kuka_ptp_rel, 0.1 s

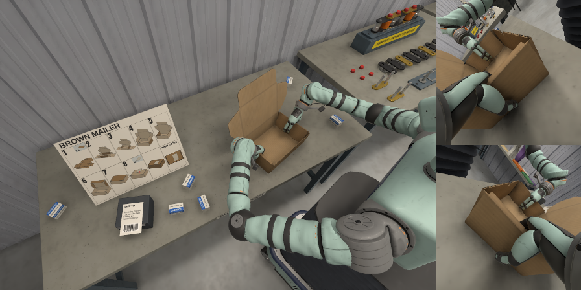R joints 42 39 -26 87 113 -96 -31, 493 -161 29, 0 5 -100, -2 100 5, 30, tips 13 18 104, 18 60 105, 4 61 105. L joints 54 41 -50 89 106 -76 -24, 489 84 18, 0 2 -100, -2 100 2, 3, tips 13 -30 104, 17 -46 104, 4 -46 103. Torso joints 234. Base. Camera 206 541 896, 43 -36 -83, -66 -75 -2

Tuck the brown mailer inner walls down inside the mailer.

R: PTP_REL {A1 -0.08, A2 -0.10, A3 -0.12, A4 -0.11, A5 -0.45, A6 0.08, A7 -0.15}
R: GRIP(18.0)
R: SET_thumb({thumb_x 0.5, thumb_y 2.5, thumb_z -0.3})
R: SET_index({index_x -0.5, index_y -2.2, index_z -0.4})
R: SET_middle({middle_x 0.0, middle_y -1.5, middle_z 0.1})
L: GRIP(0.0)
